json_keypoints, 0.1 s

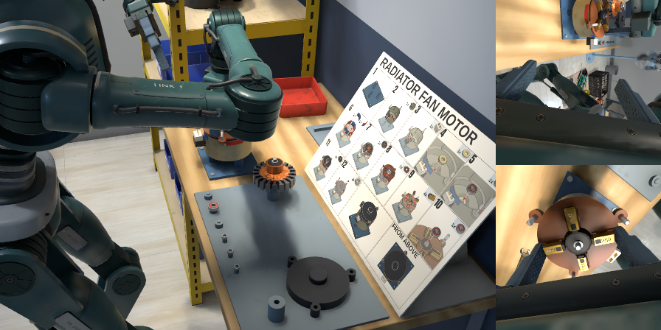R 395 31 108, 0 0 -100, -72 -70 0, 95. L 289 247 178, 19 -79 -59, -24 -62 75, 110. Base. Camera 139 -965 711, 24 78 -57, 96 -29 1
{"right": {"points": [395.0, 31.0, 227.8, 435.9, 71.0, 107.7, 353.9, -9.1, 107.8]}, "left": {"points": [266.9, 341.0, 249.1, 274.1, 206.5, 227.1, 304.8, 286.9, 129.6]}, "base": [0.0, 0.0, 0.000]}

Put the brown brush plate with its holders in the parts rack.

{"right": {"points": [394.8, 31.2, 229.8, 433.9, 69.0, 109.7, 355.8, -7.0, 109.8]}, "left": {"points": [266.9, 340.9, 249.0, 274.1, 206.4, 227.1, 304.7, 286.8, 129.6]}, "base": [-0.1, 0.1, 0.000]}
